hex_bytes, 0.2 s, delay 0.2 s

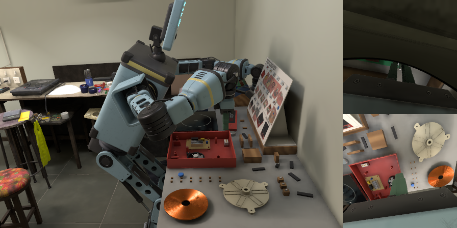R 170 477 960, -1 100 0, -7 0 -100, 0. L 476 654 1577, 6 100 -1, -8 0 -100, 13. Base. Camera 673, -3 39 92, 100 7 0

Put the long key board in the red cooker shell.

800800800800800800FFF801816613800800800FFF800800800
